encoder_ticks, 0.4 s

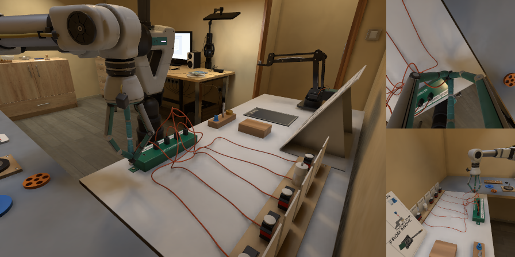R joints 118 85 -107 113 -85 94 3, 410 -388 81, -4 2 -100, -90 -43 3, 6, tips 0 -13 198, 2 1 197, -11 7 199. Torso joints 256. Camera 822 -641 358, -58 71 -40, 77 64 1
3387,3013,828,3331,1076,3116,2078,6,0,-13,198,2,1,197,-11,7,199,256

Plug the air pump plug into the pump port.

3358,3129,823,3333,1240,3022,1926,4,-1,5,191,-5,-2,194,7,-14,187,255
